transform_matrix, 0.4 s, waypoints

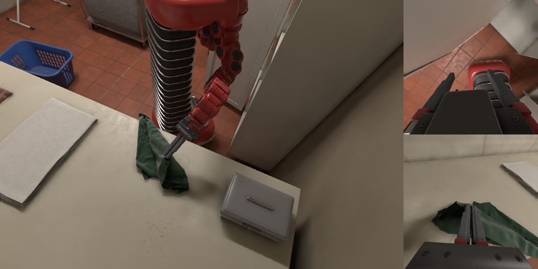R -351 -683 1015, -76 -32 -56, -38 93 -1, 3. L 407 169 697, 0 0 -100, 0 -100 0, 80. Camera -451 -1032 1750, 29 45 -84, 92 -38 12
right matrix: -0.524 -0.379 -0.763 -0.351 -0.202 0.925 -0.321 -0.683 0.827 -0.014 -0.562 1.015; gripper: 0.003
left matrix: 1.000 0.000 -0.001 0.407 0.000 -1.000 0.003 0.169 -0.001 -0.003 -1.000 0.697; gripper: 0.080

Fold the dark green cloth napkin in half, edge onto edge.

right matrix: -0.432 -0.521 -0.736 -0.271 -0.259 0.854 -0.451 -0.672 0.864 -0.004 -0.504 1.027
left matrix: 1.000 0.001 -0.002 0.407 0.001 -1.000 0.001 0.169 -0.002 -0.001 -1.000 0.697
